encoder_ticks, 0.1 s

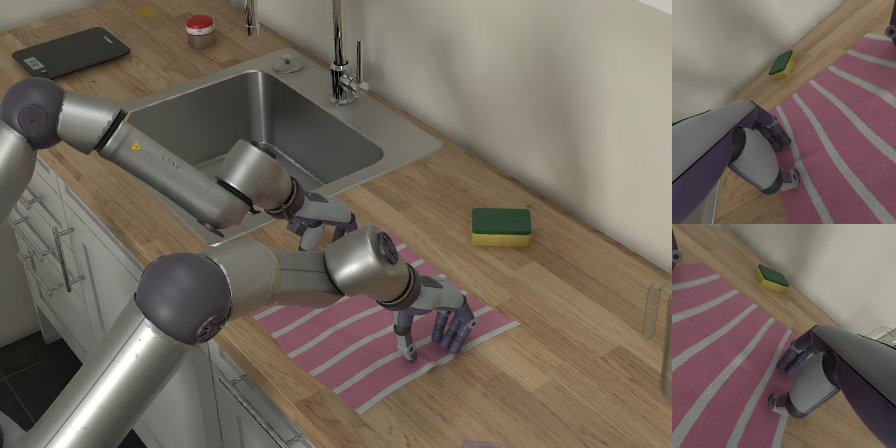R joints -12 37 97 -65 23 57, 651 -155 17, 0 0 -100, 100 8 0, 37, tips 16 23 137, 25 77 138, 6 77 138, -14 77 134. L joints -21 40 100 -75 32 82, 632 79 16, 0 0 -100, -100 -7 0, 38, tips 16 -23 137, 25 -78 138, 5 -77 138, -14 -78 134. Camera -16 -1074 1042, 40 71 -58, 85 -52 -4
1906,2474,3152,1312,2311,2700,37,16,23,137,25,77,138,6,77,138,-14,77,134,1806,2503,3182,1191,2414,2987,38,16,-23,137,25,-78,138,5,-77,138,-14,-78,134

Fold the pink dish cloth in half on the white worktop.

1910,2476,3156,1293,2306,2716,28,16,28,137,24,71,138,5,72,138,-13,71,134,1809,2507,3184,1186,2412,2993,20,16,-28,137,25,-74,138,5,-72,138,-14,-73,134
